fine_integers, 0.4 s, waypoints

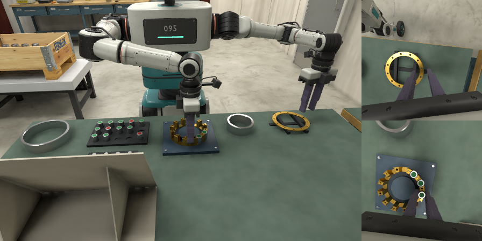R 428 61 913, 0 0 -100, 100 3 0, 21. L 277 546 928, 0 0 -100, -28 96 0, 34. Base. Camera 1078 24 1405, -84 1 -55, 2 100 -2
42849,6063,91328,21848,22552,-33,2075,27676,54576,92753,-4472,31092,-57,3401,0,0,0

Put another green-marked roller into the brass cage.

42837,6063,90508,21834,22582,-24,0,27673,54576,92757,-4471,31091,-57,3401,-5,0,0
